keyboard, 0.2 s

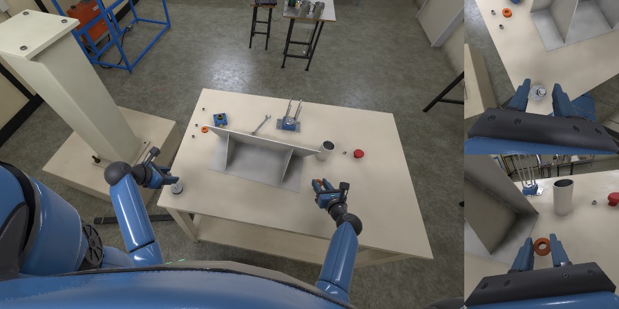R 361 810 377, -7 47 88, 100 0 9, 33. L -236 737 375, 42 82 40, 69 0 -73, 45. Base. Head 11 57. Camera 870, 0 84 54, 100 0 0

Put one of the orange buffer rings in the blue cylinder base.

R> x10 L> r1 x40
